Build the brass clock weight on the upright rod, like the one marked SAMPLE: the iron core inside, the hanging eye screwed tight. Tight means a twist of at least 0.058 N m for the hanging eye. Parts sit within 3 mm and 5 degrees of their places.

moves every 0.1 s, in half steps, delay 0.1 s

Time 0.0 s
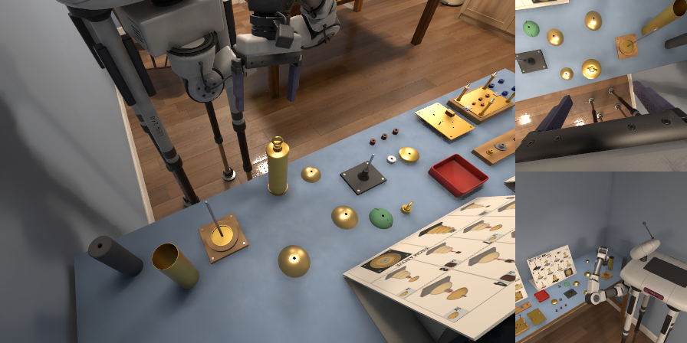C554 R498592361492596473412480457110e536590441

hold
R500496500
R500484500e500484500
R500468500e500466500
R500452500e500452500
R500442500e500446498
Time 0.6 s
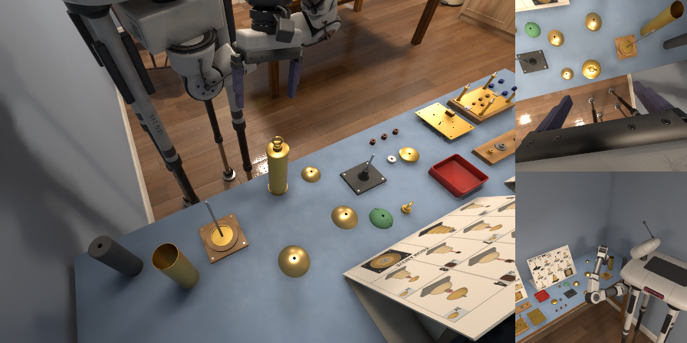C554 R498589361491596473412480457110e536586441

R500444500e500446498
R500446500e500446498
R500452500e500450500
R500452500e500452500
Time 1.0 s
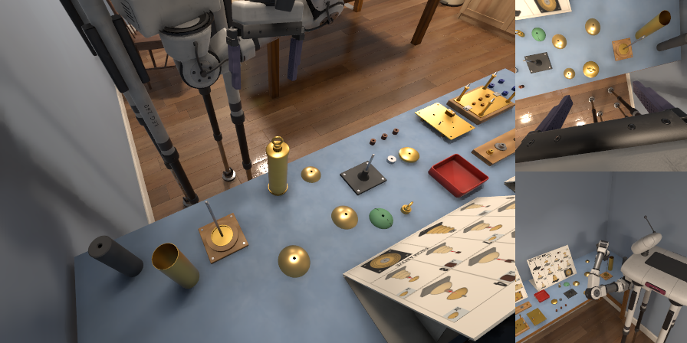C554 R498578361492596473412480457110e536576441

R500454500e500452500
R500458500e500456502
R500470500e500466502
R500486500
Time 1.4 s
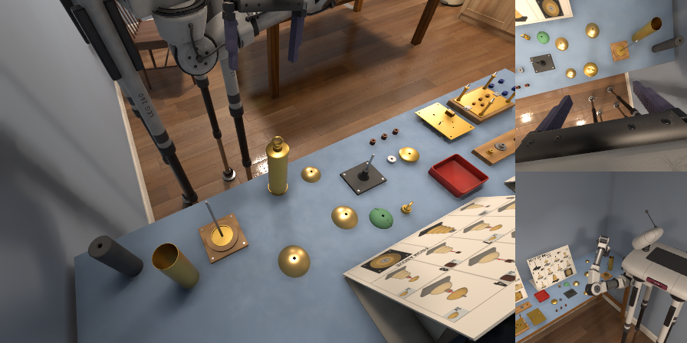C554 R498568361492596473412480457110e536566441

hold
R500500500
hold
hold
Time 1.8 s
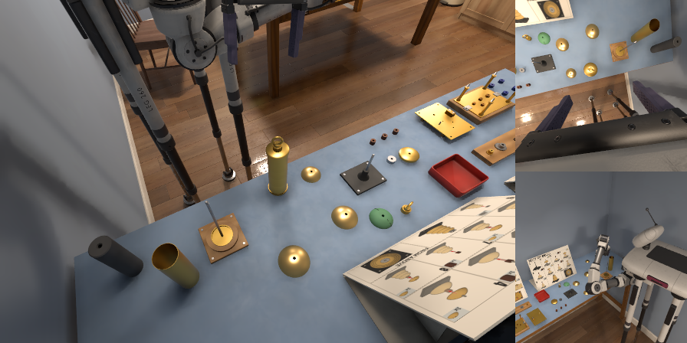C554 R498567361491596473412480457110e536564441

B499501500
B492507500
B481516500
B469526500
B463531499
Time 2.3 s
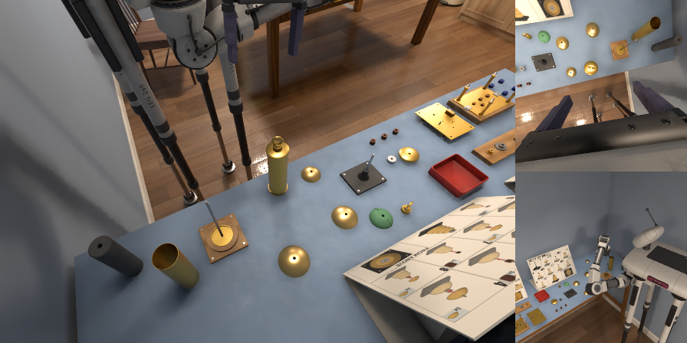C554 R498567366491596473412480457110e536564449

B464530499
B473522499
B486511500
hold
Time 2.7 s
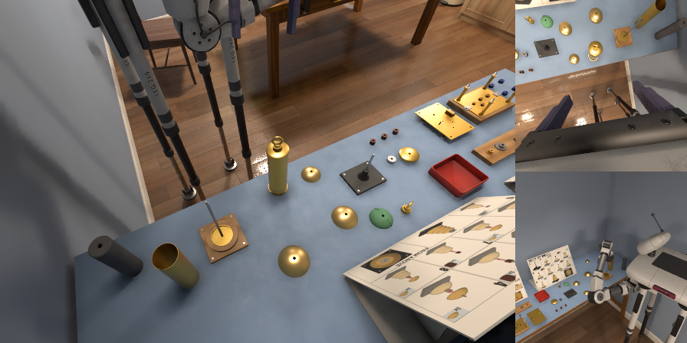C554 R498566383491596472412480457110e536564463

hold
hold
hold
hold
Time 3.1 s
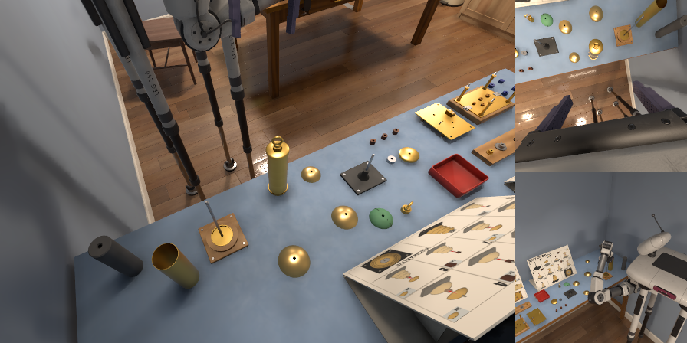C554 R498567383491596473412480457110e536564463

hold
hold
hold
R494504496498506498500e498496500
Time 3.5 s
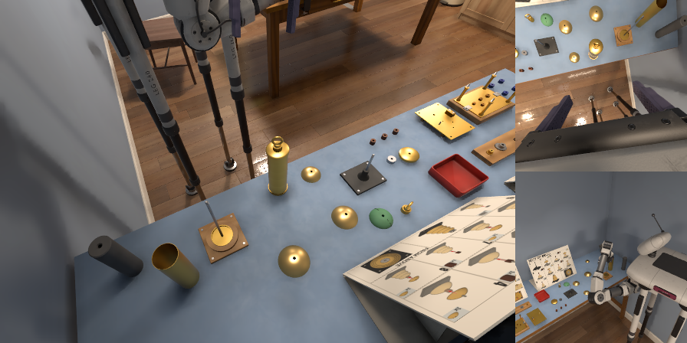C554 R498566383491596473412480457110e536564463

R487508489498514496500e496486502
R476512478497528492500e492470499
R466514467495538488497e494464494
R461516461493544485500e504474472
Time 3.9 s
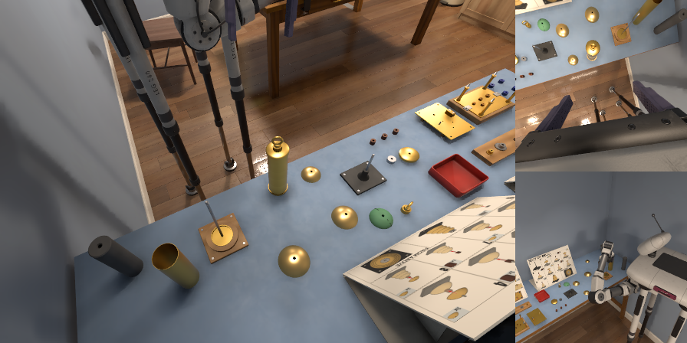C554 R496568381492596472408482466110e536561464

R457518459493546485495
R455518454493548485500
R451520452493552483500
R442522445491560481500
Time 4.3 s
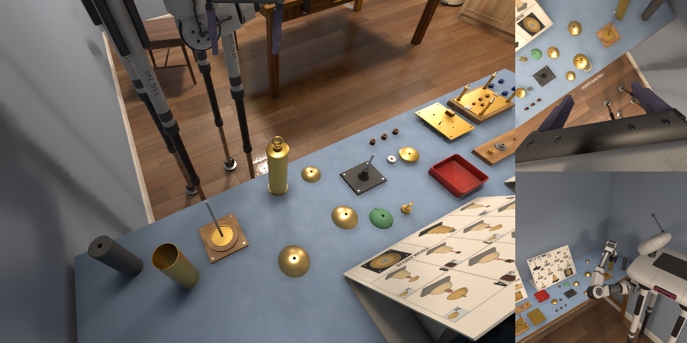C554 R487571373492595471400491497105e538558455

R432526441492566479496
R430528439492570477500
R432528441490570477500
R438526445490566477500
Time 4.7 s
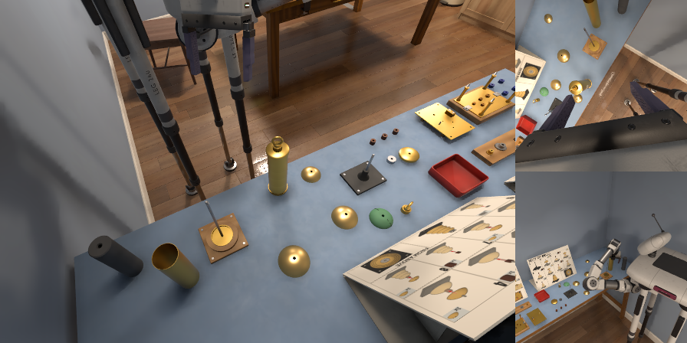C554 R475576361493595469409506540101e540557435

R446524450492560477497
R455520456493552481500
R461516463493544483500
R457516461491546483500
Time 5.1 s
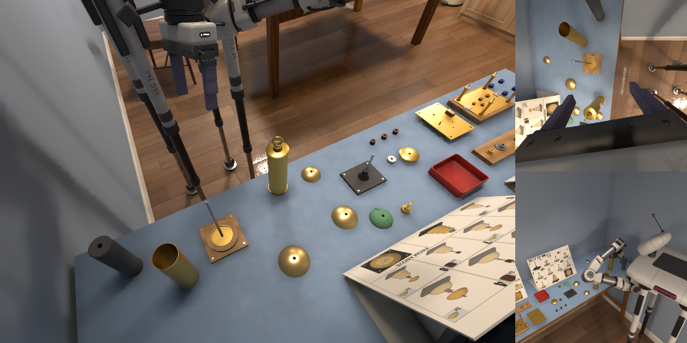C554 R463581351493594467435521573098e539556416

R449520456492554479496
R442524447492562477500
R438524443492566475500
R438524441492566473500
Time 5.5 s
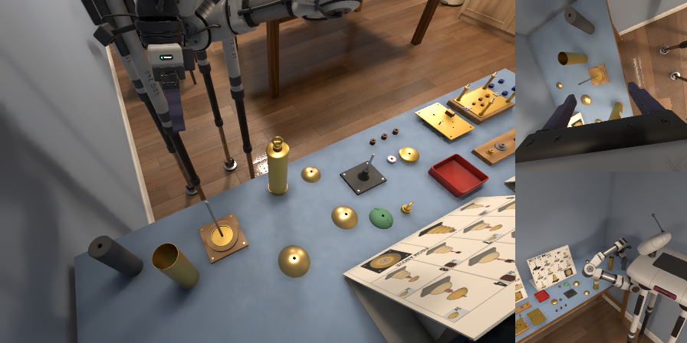C554 R453585342494593464469532590094e535556402

R440522443492564473497e460502419
R449518452492554477500
R459516461493542481500
R466512467495534486500
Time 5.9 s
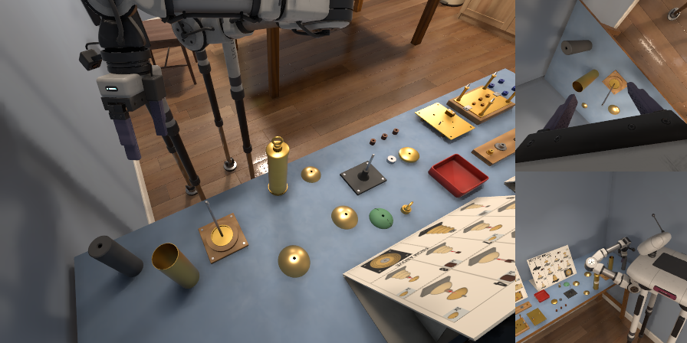C554 R441590331494592462516538591091e527556386

R466514467495532488500
R459516459495538484500
R448522450494550479496
R440524443492560473500
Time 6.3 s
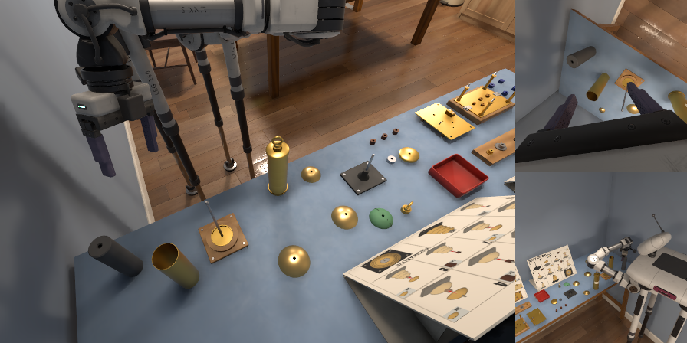C554 R434593324494592461541538583091e521556378

R444526446492562471494
R451520454492556473504
R461518465494550477500
R466516469494546479500
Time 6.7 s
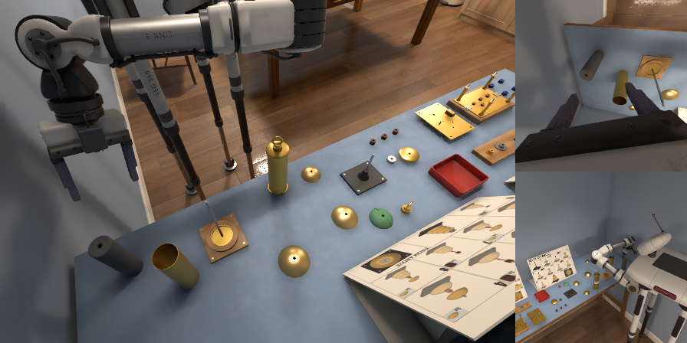C554 R423597314495591459577530557085e511555368

R470522470494548479497
R470538468494554473507e476516474
R470552468492558471505
R476560472492556471500
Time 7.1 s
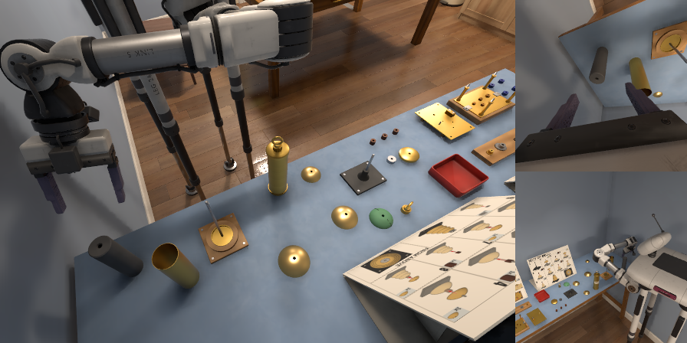C554 R417602308495590457595518526085e505556362

R486556477494548475500
R493544485495534484500
R497530492497520490500
R500516498498510496500
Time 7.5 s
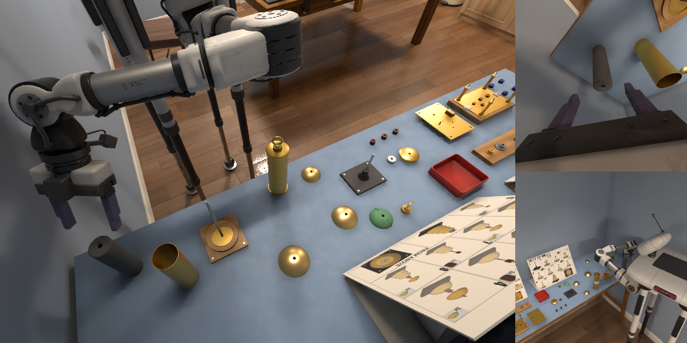C554 R413614303495589454600501491080e502560359

hold
hold
hold
hold
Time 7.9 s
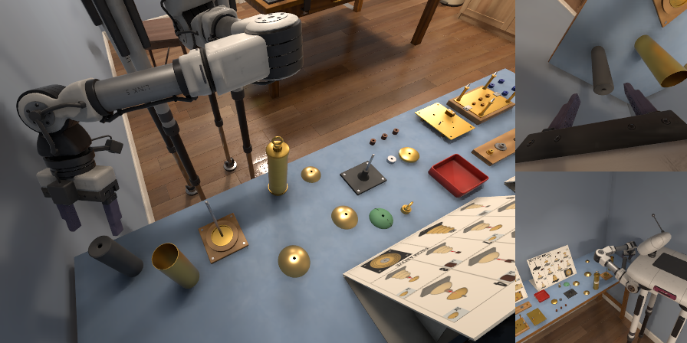C554 R413615303495589454599500488080e502560359

hold
R500508496500500500503
R501518490500500500493
R501534482
R502546478500500500491
R502552478
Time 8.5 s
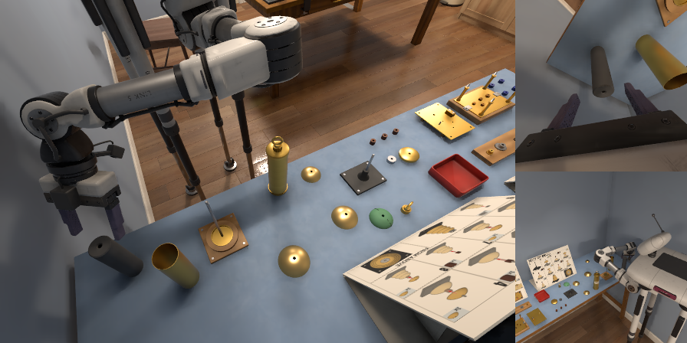C554 R413619301495589454599500488083e502562358

R500548478500500500493
R500544480
R500542480
R499534484
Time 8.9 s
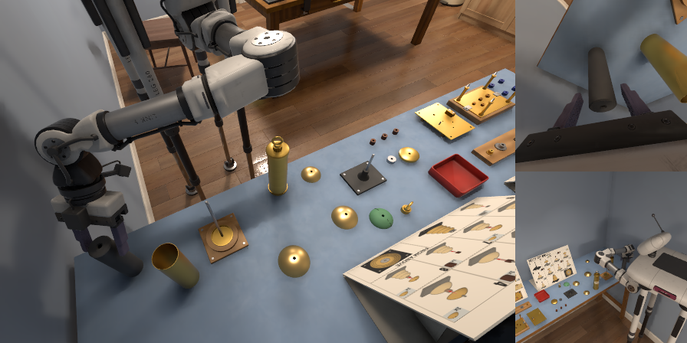C554 R413628296495589454599500488069e500567356

R499524488
R499510492
R500504496500500500503
R500502500
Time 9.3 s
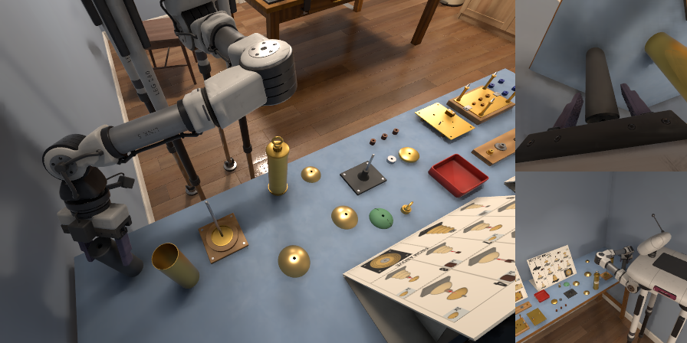C554 R413634294495589454599500488069e499570355

hold
hold
R500500500500500500503
R500500500500500500496
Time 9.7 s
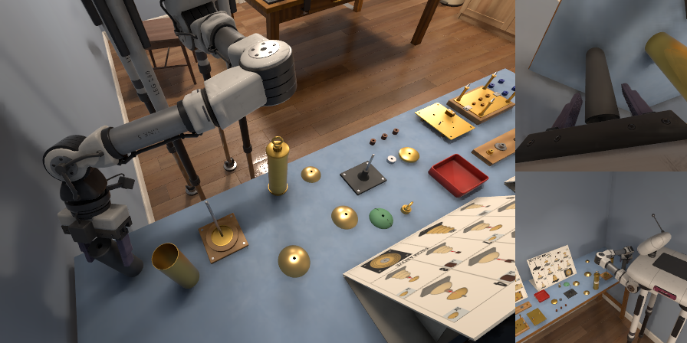C554 R413634294495589454599500488072e499570355

hold
hold
hold
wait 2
R500500500500500500460
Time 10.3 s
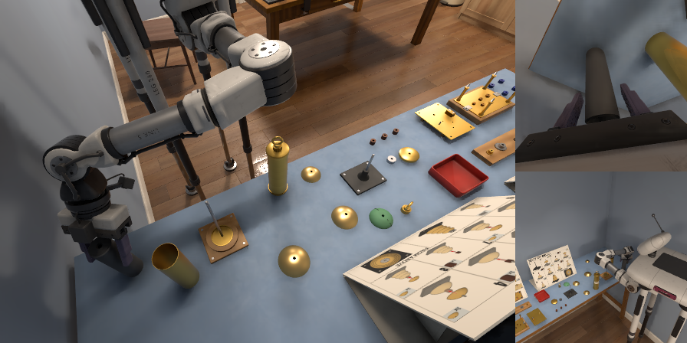C554 R413634294495589454599500488068e499570355

R500500500500500500460
R500500500500500500460
R500500500500500500460
R500500500500500500490
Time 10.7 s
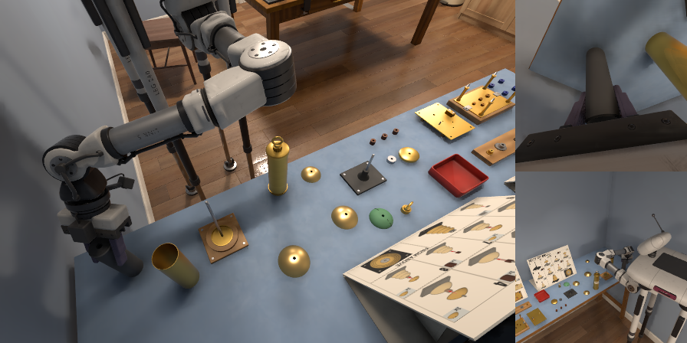C554 R413634294495589454599500488044e499570355

R500500500500500500490
R500496500500500500490
R500490500
R500478500
R500462500e500488502
R500438500
R498424504
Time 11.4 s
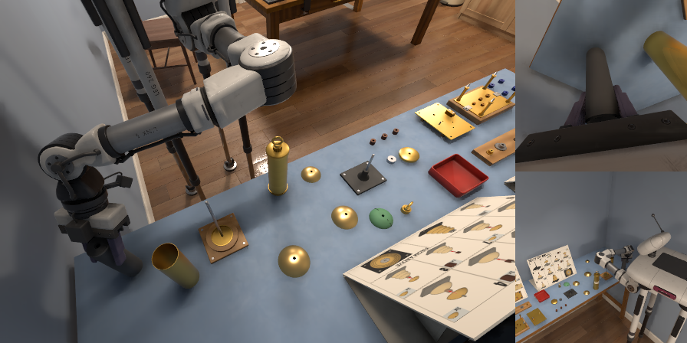C554 R413631293495589455599500488044e499569355

R500410506
R498414506498498500500
R500424502498496500500
R502442504500494500500
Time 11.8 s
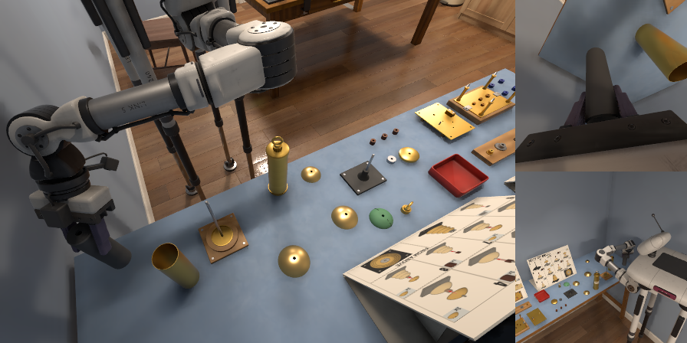C554 R413616294496589455599499489044e499562356

R513448509500492500500
R529446518498490500500
R546442528498490500500
R560436535498492500500
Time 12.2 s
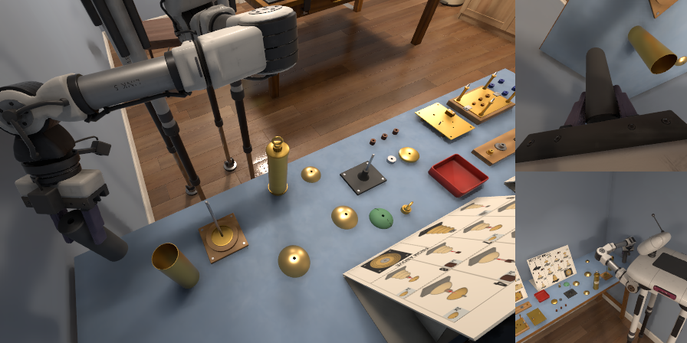C554 R417607296498589454600499495044e500557358

R571434543500492500500e556480550
R580434550500490500500e564482561
R584436555500488500500e563480567
R582436552498488500500e559476573
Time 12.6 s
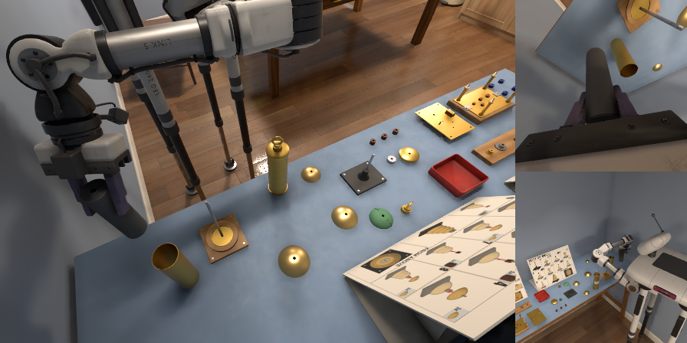C554 R431596304501589455600500501044e511553368

R576440550498490500500e549480568
R567448545500490500500e545486564
R555456536500492500500e534488553
R542464529500494500500e525492542
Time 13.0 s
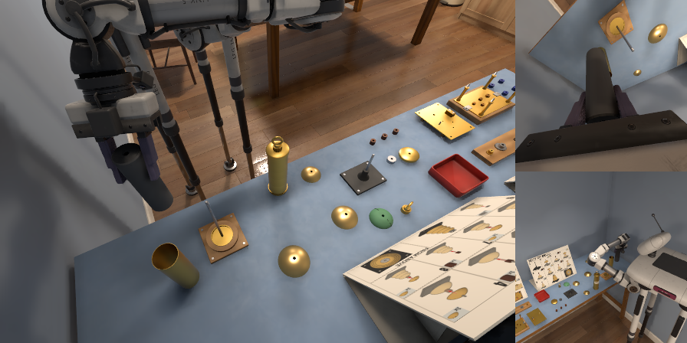C554 R446587313504589455600500508044e521549381

R531472520498494500500e518494531
R519478513e511496519
R511484509e507496513
Re502496506
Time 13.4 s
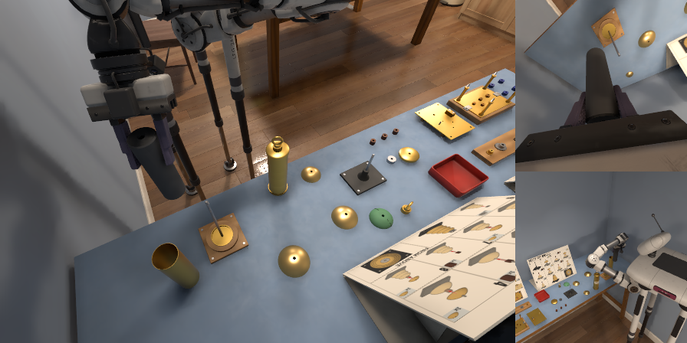C554 R451583316505589454599500511044e525548388

R500490506
hold
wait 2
R504490500
R510490499
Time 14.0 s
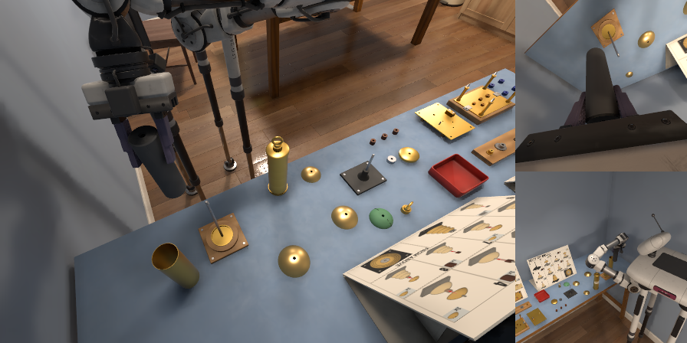C554 R451583317505589454599500511044e525548388

R522488496
R535488493
R545490487502500500500
R551492486
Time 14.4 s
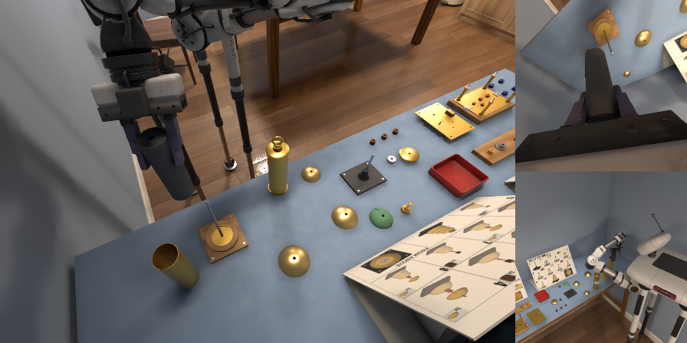C554 R457583315505589454599500511044e527550390

R547494486
R537496491
R520504496
R510510501
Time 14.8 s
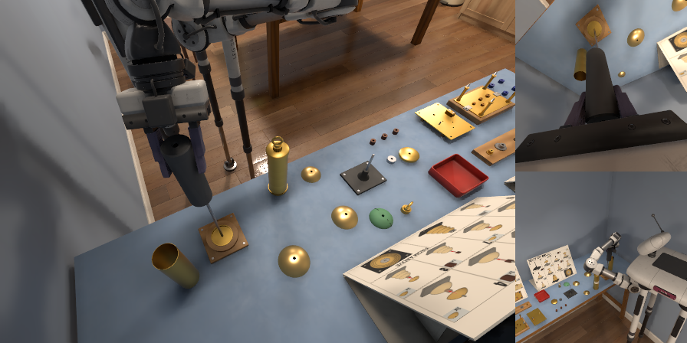C554 R465584312505589455599500511044e530553394

R502512502
R500510504
R500506504
R500502504
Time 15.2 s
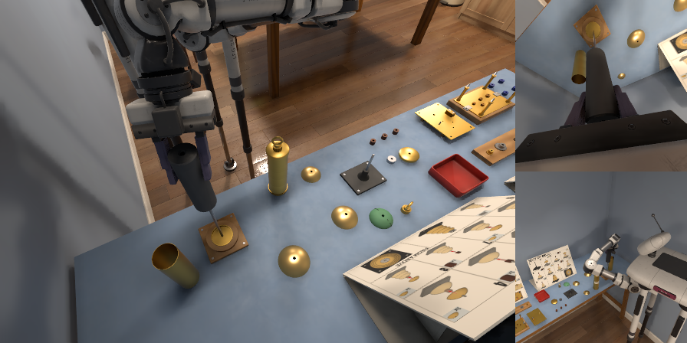C554 R466588312505589455599500511044e531555394

R500496504
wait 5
R498488504
hold
hold
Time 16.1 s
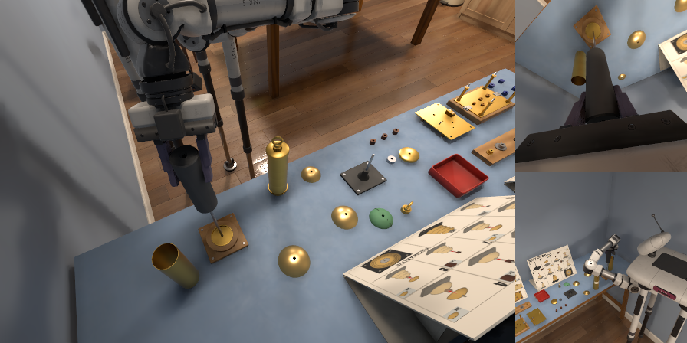C554 R466589312505589455599500511044e531556394

hold
R500494504
R500502506
R500514506
R500526504
R502540502
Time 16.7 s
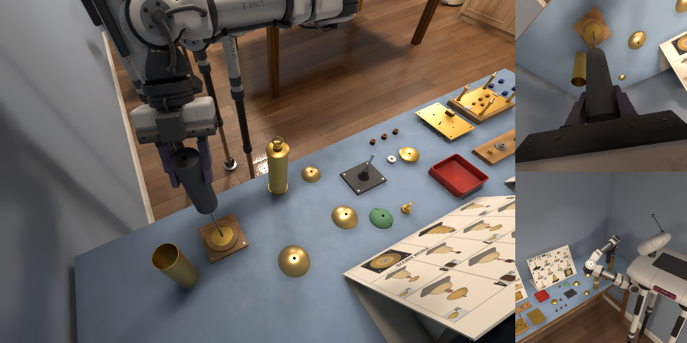C554 R466592312505589455599499511044e532556395

R502552502
R500564504
R500574504
R498578504
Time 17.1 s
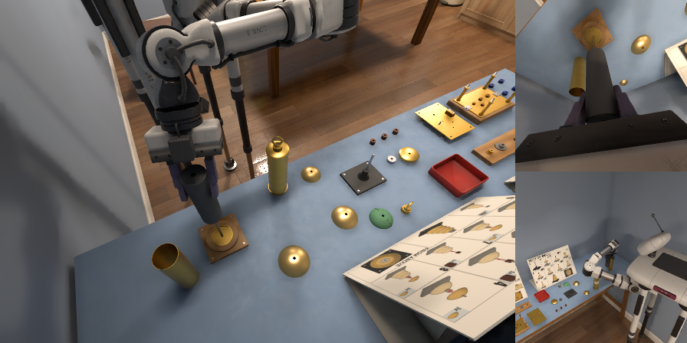C554 R466603311505589455599500511044e533562395

R500576504
R498566506e502540494
R495556508
R496542506
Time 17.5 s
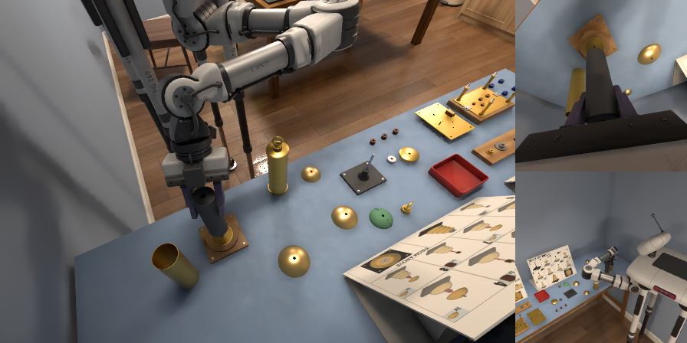C554 R466621311505589455599499511044e535570394

R500530506
R500518504
R500510506
R500504504
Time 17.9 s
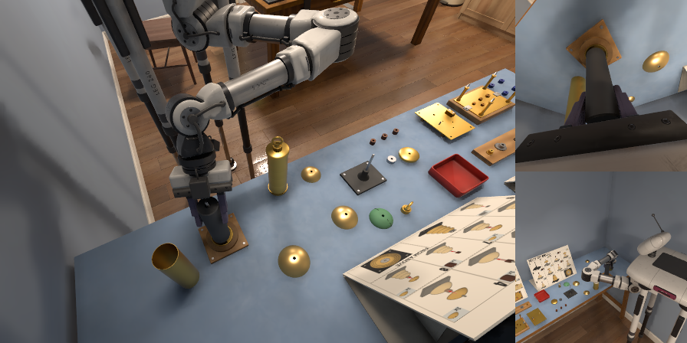C554 R466630312505589455599500511044e535575394

R498498504
hold
R498498504
hold
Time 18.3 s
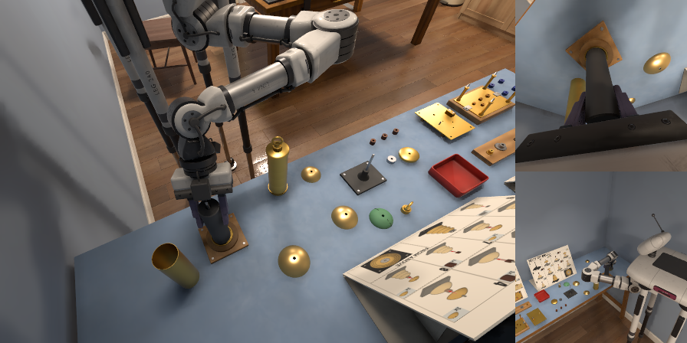C554 R466631312505589455599499511044e535575394

hold
R500490502
hold
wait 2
R498498502498500500524
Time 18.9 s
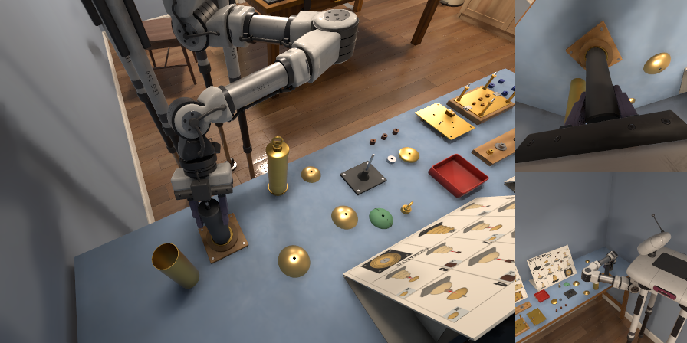C554 R466631312505589455599500511044e535575394

hold
hold
hold
R500500502
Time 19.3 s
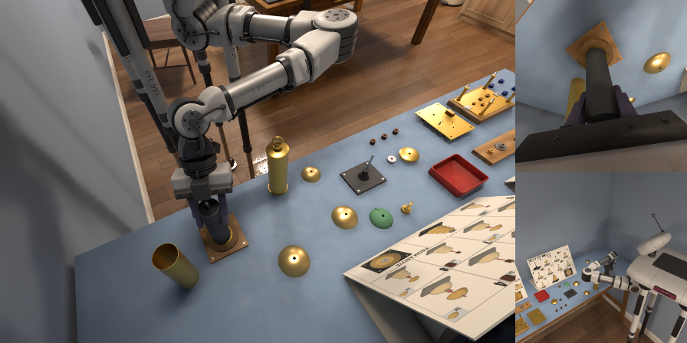C554 R466631312505589454599500511050e535575394

hold
hold
hold
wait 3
R502502498
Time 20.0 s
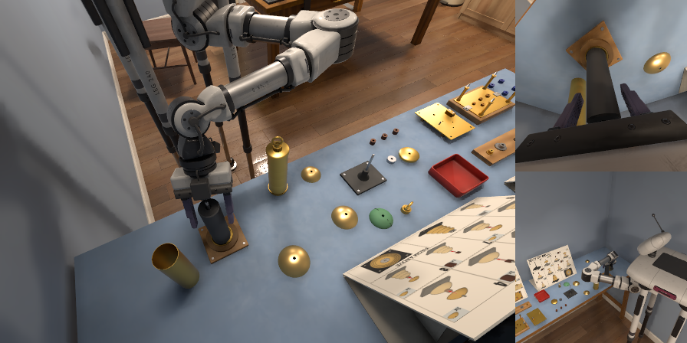C554 R466631312505589454599500511068e535575394

R502502498502498500500
hold
R498500500500500500500
hold
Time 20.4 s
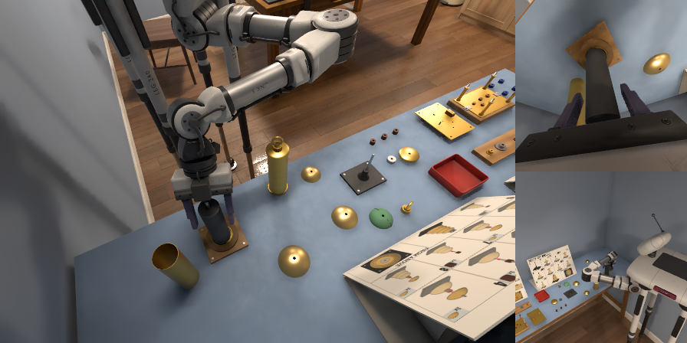C554 R466631312506589455599500512068e535575393

R500500502500500500504
R500496504
R499490508500500500505
R499472518
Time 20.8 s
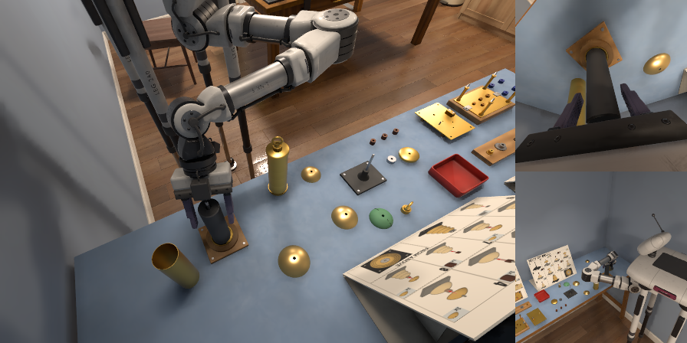C554 R466630312506589455599500511068e535575394

R498452526500502500509
R496430530500504500500
R492418529500506500500
R483412513500506500500e496464502
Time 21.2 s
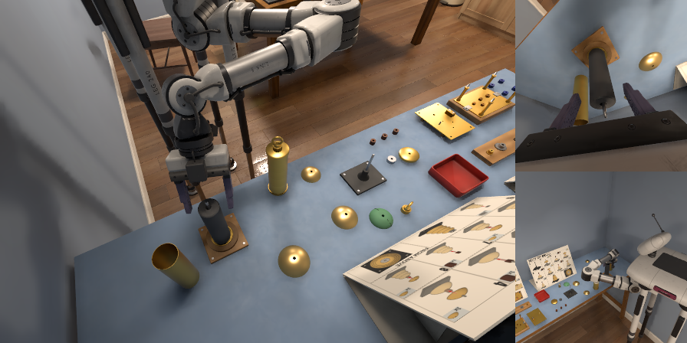C554 R466620317505589455600500510077e536570397

R473412486500508500500e486464479
R467426459500508500500
R464448447500508500505
R461484437500508500500
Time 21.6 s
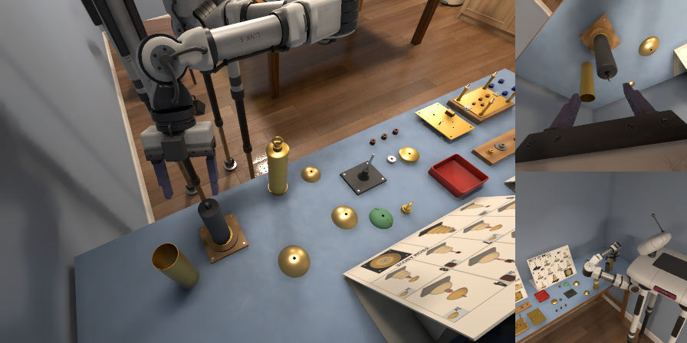C554 R460604314502589454600500505077e533563394

R457516431498508500507
R461540433498506500500
R466546443498506500500
R477540460
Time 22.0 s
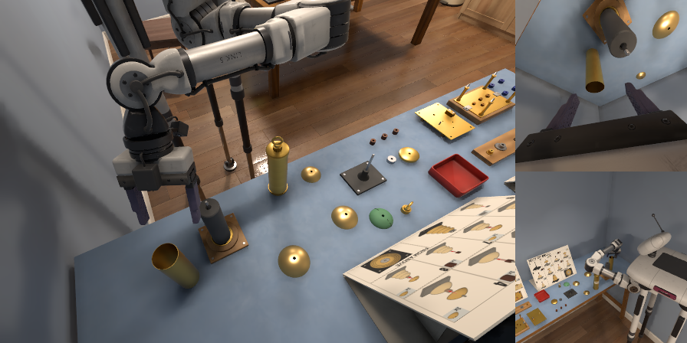C554 R452607301500589454600499500084e526562382

R484528475
R493516487
hold
hold
